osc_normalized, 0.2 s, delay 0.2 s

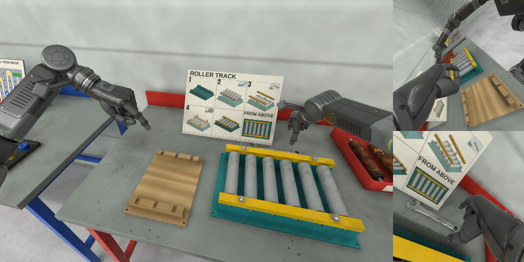R 724 -230 101, 0 0 -100, 100 -7 0, 52, tips 16 1 124, 15 93 125, 6 44 74, -10 40 66, -21 39 60. L 474 290 254, 0 -26 -97, 0 97 -26, 0, tips 32 -78 95, 28 -109 121, 5 -40 64, -10 -38 59, -22 -37 55. Base. Camera 107 19 569, 76 16 -63, 20 -98 -1

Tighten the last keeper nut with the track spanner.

[0.025, 0.013, -0.041, 0.000, 0.000, 0.000, 0.41, 0.002, 0.027, -0.018, 0.007, -0.032, -0.014, 0.000, 0.000, 0.000, 0.000, 0.000, 0.000, 0.000, 0.000, 0.000, 0.000, 0.000, 0.000, 0.000, 0.000, 0.000, 1.00, 0.000, 0.000, 0.000, 0.000, 0.000, 0.000, 0.000, 0.000, 0.000, 0.000, 0.000, 0.000, 0.000, 0.000, 0.000, 0.000, 0.000, 0.000]
